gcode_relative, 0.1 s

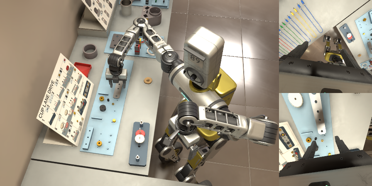R 285 -368 125, 0 1 -100, -81 59 1, 62. L 331 231 474, 0 0 -100, 0 -100 0, 110. Base. Camera 714 584 1482, -30 -50 -81, -85 52 -1

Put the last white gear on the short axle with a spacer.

T1 G91 G1 X-4.6 Y-24.5 Z0.2
